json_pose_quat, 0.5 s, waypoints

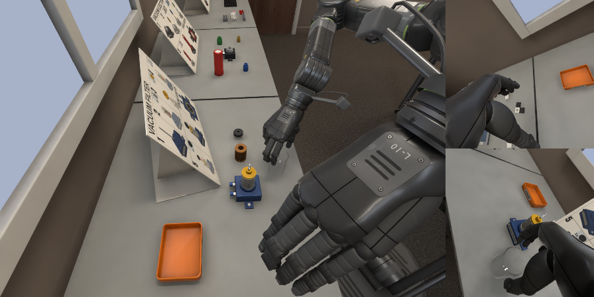R 392 -299 939, 0 0 -100, 94 34 0, 68, tips 15 5 124, 24 88 125, 6 88 125, -10 40 66, -21 39 59. L 583 -15 1200, 0 0 -100, -100 0 0, 96, tips 15 12 123, 21 -106 124, 4 -106 125, -13 -107 122, -28 -104 102. Camera 716 47 1457, -26 -62 -74, -91 42 -3
{"right": {"position": [0.392, -0.299, 0.939], "rotation": [0.000, -0.574, -0.819, -0.002], "gripper": 0.068, "thumb": [0.015, 0.005, 0.124], "index": [0.024, 0.088, 0.125], "middle": [0.006, 0.088, 0.125], "ring": [-0.010, 0.040, 0.066], "little": [-0.021, 0.039, 0.059]}, "left": {"position": [0.583, -0.015, 1.200], "rotation": [0.001, -0.707, 0.707, 0.000], "gripper": 0.096, "thumb": [0.015, 0.012, 0.123], "index": [0.021, -0.106, 0.124], "middle": [0.004, -0.106, 0.125], "ring": [-0.013, -0.107, 0.122], "little": [-0.028, -0.104, 0.102]}}

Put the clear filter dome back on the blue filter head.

{"right": {"position": [0.392, -0.298, 0.921], "gripper": 0.063, "thumb": [0.015, 0.009, 0.124], "index": [0.024, 0.084, 0.125], "middle": [0.006, 0.085, 0.125], "little": [-0.021, 0.039, 0.060]}}
